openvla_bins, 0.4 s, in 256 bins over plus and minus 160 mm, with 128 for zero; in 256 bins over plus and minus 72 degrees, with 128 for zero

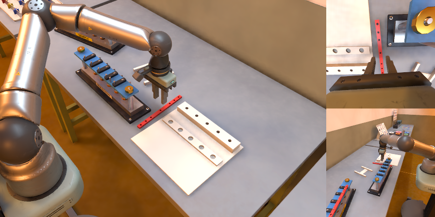R -11 -39 1023, 0 69 72, -71 -51 49, 30. Camera 782, -1 -70 -72

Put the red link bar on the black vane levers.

128 135 134 128 128 128 68
